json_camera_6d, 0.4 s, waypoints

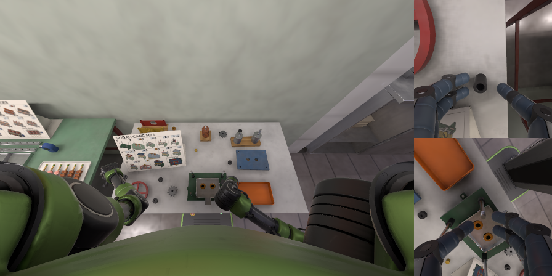R 100 279 738, -4 53 85, -50 72 -48, 26, tips 0 -22 145, 12 21 146, -12 21 147. L -604 279 985, 0 50 87, -98 -17 10, 40, tips 0 29 145, 12 -28 146, -12 -27 147. Base. Head 0 60. Camera 1024, 0 -50 -87
{"right": {"position": [0.100, 0.279, 0.738], "rotation": [0.867, 0.438, -0.238, -0.498, 0.724, -0.478], "gripper": 0.026, "thumb": [0.000, -0.022, 0.145], "index": [0.012, 0.021, 0.146], "middle": [-0.012, 0.021, 0.147]}, "left": {"position": [-0.604, 0.279, 0.985], "rotation": [-0.200, 0.851, -0.485, -0.980, -0.173, 0.101], "gripper": 0.040, "thumb": [0.000, 0.029, 0.145], "index": [0.012, -0.028, 0.146], "middle": [-0.012, -0.027, 0.147]}, "base": [0.000, 0.000, 0.000], "head": [-0.001, 1.046]}

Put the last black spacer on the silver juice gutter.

{"right": {"position": [0.101, 0.280, 0.738], "rotation": [0.870, 0.434, -0.235, -0.492, 0.727, -0.479], "gripper": 0.026, "thumb": [0.000, -0.022, 0.145], "index": [0.012, 0.021, 0.146], "middle": [-0.012, 0.021, 0.146]}, "left": {"position": [-0.604, 0.279, 0.984], "rotation": [-0.205, 0.847, -0.490, -0.979, -0.176, 0.105], "gripper": 0.026, "thumb": [0.000, 0.023, 0.145], "index": [0.012, -0.020, 0.146], "middle": [-0.012, -0.018, 0.147]}, "base": [0.000, 0.000, 0.001], "head": [0.000, 1.046]}
